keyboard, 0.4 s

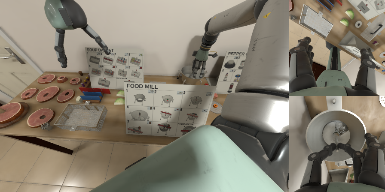R 369 423 607, -6 100 -6, -4 -6 -100, 2, tips 0 -10 144, 23 78 145, 0 9 146, -23 84 143. L -211 173 337, 0 100 0, 89 0 45, 126, tips 0 76 145, 23 -74 147, 0 -74 147, -23 -74 147. Base. Camera 568, 0 77 64, 100 0 0

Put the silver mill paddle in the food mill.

R> thumb 0 -25 14 middle 0 38 25 ring 0 -3 3
